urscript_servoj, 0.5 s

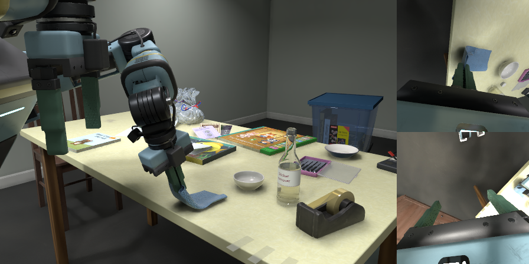R joints 153 47 -85 116 -61 104 -107, 411 -201 273, 0 0 -100, 0 100 0, 110. L joints 144 19 -115 108 87 -79 39, 513 100 60, 24 22 -95, 70 64 33, 3. Torso joints 286. Camera 579 -611 376, -3 97 -25, 100 2 -2
servoj([2.6749, 0.8207, -1.4864, 2.0176, -1.0561, 1.8125, -1.8640]) # right
rq_move(0) # right
servoj([2.5178, 0.3310, -2.0084, 1.8777, 1.5236, -1.3767, 0.6773]) # left
rq_move(249) # left
set_torso([0.286])

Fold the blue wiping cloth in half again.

servoj([2.6730, 0.8213, -1.4876, 2.0186, -1.0576, 1.8114, -1.8644]) # right
servoj([2.3720, 0.5192, -1.8641, 1.5201, 1.9112, -1.3744, 0.0932]) # left
rq_move(255) # left
set_torso([0.287])
